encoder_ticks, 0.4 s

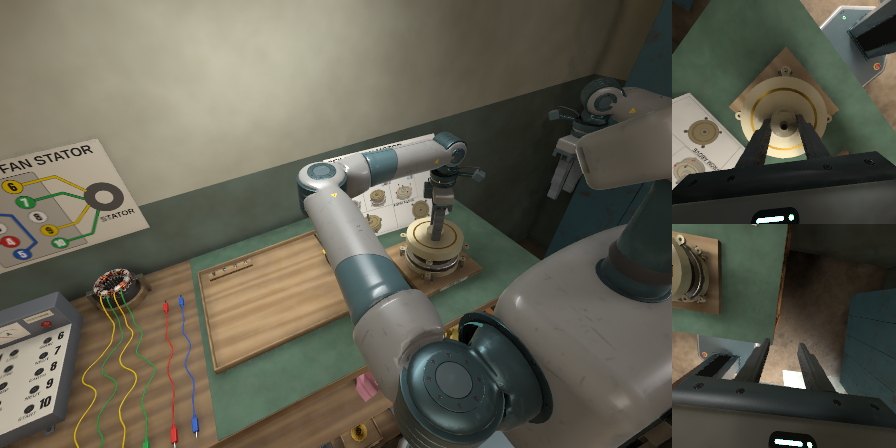R joints 98 85 -78 126 -77 106 -137, 398 -470 222, 0 0 -100, 0 -100 0, 52. L joints 95 -1 -92 93 -85 88 -32, 513 -138 137, 0 0 -100, -82 58 0, 47. Torso joints 655. Base. Camera -31 391 775, 72 -29 -63, -43 -90 -8
3168,3016,1160,3486,1170,3251,490,52,3131,2041,1006,3105,1080,3050,1686,47,655,0,0,2048

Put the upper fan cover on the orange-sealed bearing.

3168,3016,1160,3486,1170,3251,490,52,3123,2040,997,3109,1068,3044,1697,37,655,0,0,2048
